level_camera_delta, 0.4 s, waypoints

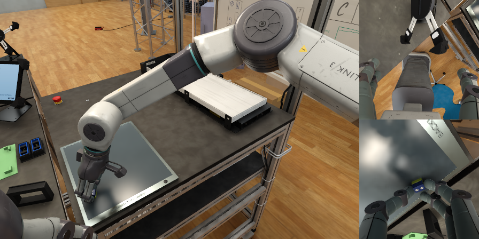R -263 512 375, -34 94 -6, -19 -13 -97, 11, tips 0 -16 145, 12 16 147, -12 9 147. L -108 204 24, 0 100 0, 20 0 98, 126, tips 0 75 145, 12 -74 147, -12 -74 147. Camera 545, -2 59 80, 100 4 0

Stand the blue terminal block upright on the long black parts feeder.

R500500500500500500489t500510496i500491497m500493497 L500500500500500500500
